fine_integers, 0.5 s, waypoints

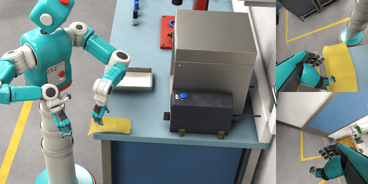R 354 -144 999, 0 1 -100, 100 -9 -1, 34, tips 10 9 82, 14 52 83, 3 53 83, -8 53 80, -18 55 72. L 343 39 951, 0 52 -85, 5 85 52, 39, tips 10 -6 82, 14 -55 83, 3 -55 83, -8 -56 80, -19 -57 72. Camera 1360 -720 2215, -55 51 -67, 67 75 2
35430,-14390,99934,-23093,-21160,-33,3365,967,913,8205,1422,5239,8277,261,5298,8273,-836,5265,8049,-1850,5477,7237,34332,3936,95054,-721,-30145,-8438,3911,989,-625,8236,1405,-5523,8286,251,-5529,8261,-830,-5573,8048,-1870,-5730,7241

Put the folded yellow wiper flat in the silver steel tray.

35688,-15544,99899,-22460,-21869,-11,3395,971,894,8205,1418,5174,8275,263,5308,8273,-832,5198,8047,-1843,5476,7238,29823,1101,93163,-7996,-29733,-12870,4290,970,-368,8236,1406,-5749,8286,250,-5756,8260,-832,-5841,8048,-1856,-5860,7240
